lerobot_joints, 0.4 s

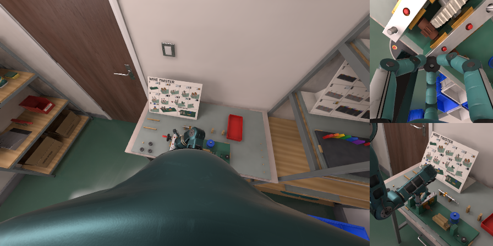R joints 8 -4 108 42 -110 88, 345 33 126, 1 0 -100, 12 -99 0, 22, tips 0 -18 151, 17 10 151, -18 10 152. Torso joints 834. Base. Camera 96 6 912, 50 3 -87, 7 -100 0
{"j1.pos": 7.9, "j2.pos": -3.7, "j3.pos": 108.2, "j4.pos": 41.5, "j5.pos": -110.1, "j6.pos": 88.1, "grip.pos": 15, "thumb_x.pos": 0.0, "thumb_y.pos": -18.5, "thumb_z.pos": 151.4, "index_x.pos": 16.5, "index_y.pos": 9.5, "index_z.pos": 151.2, "middle_x.pos": -17.6, "middle_y.pos": 10.2, "middle_z.pos": 151.6, "t1.pos": 834.0, "forward.pos": 0.0, "left.pos": 0.0, "turn_left.pos": 0.0}

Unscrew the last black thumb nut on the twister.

{"j1.pos": 7.8, "j2.pos": -2.5, "j3.pos": 107.0, "j4.pos": 41.3, "j5.pos": -113.2, "j6.pos": 85.0, "grip.pos": 19, "thumb_x.pos": 0.0, "thumb_y.pos": -22.7, "thumb_z.pos": 151.2, "index_x.pos": 19.5, "index_y.pos": 11.4, "index_z.pos": 150.8, "middle_x.pos": -20.7, "middle_y.pos": 12.1, "middle_z.pos": 151.2, "t1.pos": 834.0, "forward.pos": 0.0, "left.pos": -0.1, "turn_left.pos": 0.0}
